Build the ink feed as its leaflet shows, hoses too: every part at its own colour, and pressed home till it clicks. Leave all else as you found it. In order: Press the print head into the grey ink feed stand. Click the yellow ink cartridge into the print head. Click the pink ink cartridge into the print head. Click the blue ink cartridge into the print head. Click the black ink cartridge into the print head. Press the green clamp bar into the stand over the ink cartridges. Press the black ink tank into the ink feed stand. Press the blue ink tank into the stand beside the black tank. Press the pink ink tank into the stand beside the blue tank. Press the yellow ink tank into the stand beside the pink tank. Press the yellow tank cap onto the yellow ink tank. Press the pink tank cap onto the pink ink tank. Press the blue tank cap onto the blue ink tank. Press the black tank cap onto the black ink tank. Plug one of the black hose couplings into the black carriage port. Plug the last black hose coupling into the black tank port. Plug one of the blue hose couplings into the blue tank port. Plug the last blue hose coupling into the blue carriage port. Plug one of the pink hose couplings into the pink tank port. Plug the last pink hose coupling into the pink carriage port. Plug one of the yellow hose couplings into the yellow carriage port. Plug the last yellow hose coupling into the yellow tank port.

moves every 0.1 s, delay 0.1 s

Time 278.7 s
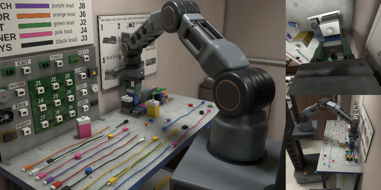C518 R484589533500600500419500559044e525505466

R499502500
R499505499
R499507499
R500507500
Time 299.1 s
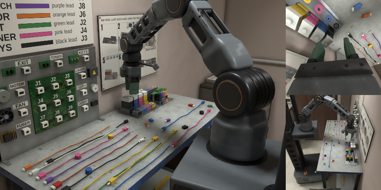C518 R483583516500600500522500402056e527494457

R479499441500538500500
R479498440499538500500
R479499439499538500500
R480505440499537500500
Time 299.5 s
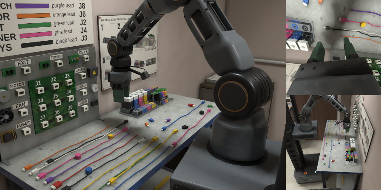C518 R474582490500600500467500406056e525486444

R483514444499535500500
R486529454499530500500
R489541466500523500500
R493543482500513500500
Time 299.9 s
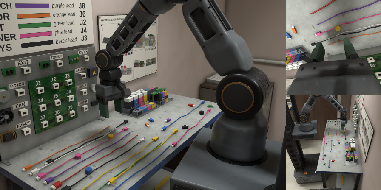C518 R468591469500600500428500431056e522484435

R497535493
R500521498499501501500
R500509500
hold
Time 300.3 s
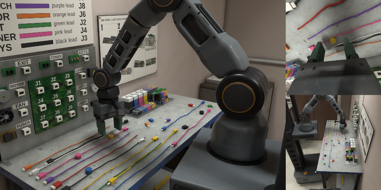C518 R466603465500600500422500437056e514489437

hold
R500500500
hold
R500502500500500500473
R502511499
R503519499
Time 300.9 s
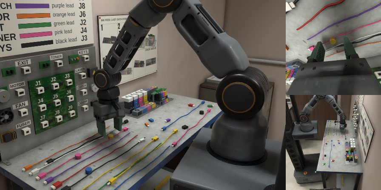C518 R466604466500600500422500437056e514490437

R502515499
hold
hold
hold
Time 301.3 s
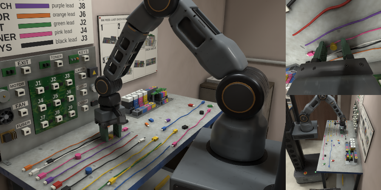C518 R467609465500600500422500437037e512492439

R500500500
hold
hold
R500500500500500500471
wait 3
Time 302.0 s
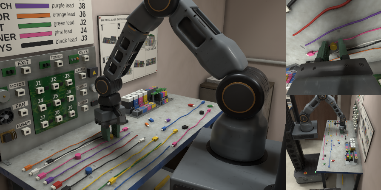C518 R467609465500600500422500437029e512492439

hold
hold
hold
hold
R501493503
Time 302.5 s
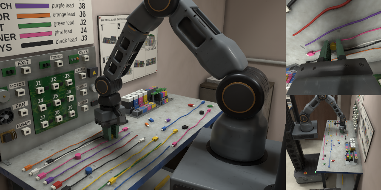C518 R467609465500600500422500437018e512492439

R502481507
R507473519500502500500
R513473536500504500500
R517477551500505500500
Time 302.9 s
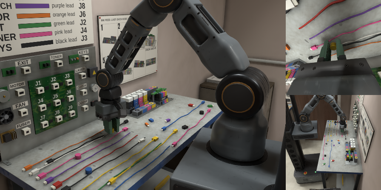C518 R468602469500600500422500438018e516489438

R518480559500505499500
R518482561500505499500
R520484562501506500500
R521484562501506500500
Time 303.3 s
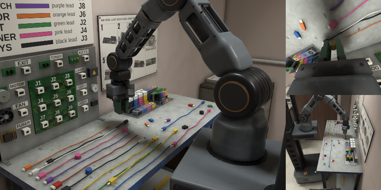C518 R476593492500600499417499444018e522489447

R521483562501506500500
R521482563500505499500
R521484563500505499500
R521486562501506500500
